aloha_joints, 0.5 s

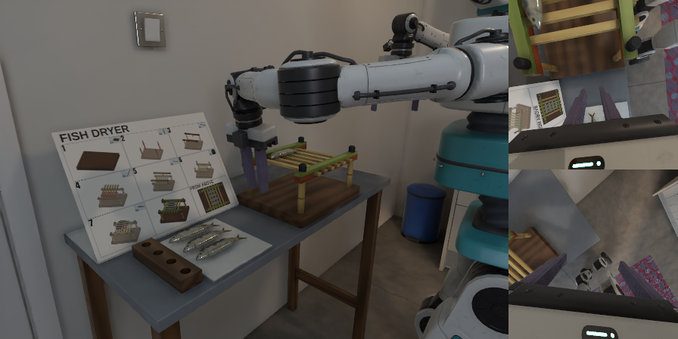R joints 102 66 -77 125 -72 106 -68, 339 -272 263, 0 0 -100, -77 -64 0, 128. L joints 82 54 -85 90 94 -83 -61, 499 275 108, -1 -18 -98, -99 10 -1, 32. Torso joints 374. Base. Camera 6 910 412, 59 -74 -31, -78 -62 0
[1.431, 0.939, -1.488, 1.565, 1.642, -1.447, -1.063, 0.25, 1.772, 1.158, -1.343, 2.188, -1.256, 1.851, -1.184, 1.00, 0.374, 0.000, 0.000, 0.000]

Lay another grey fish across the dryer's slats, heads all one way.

[1.299, 1.116, -1.479, 1.481, 1.638, -1.362, -1.319, 0.25, 1.771, 1.159, -1.343, 2.187, -1.258, 1.851, -1.185, 1.00, 0.374, 0.000, 0.000, 0.000]
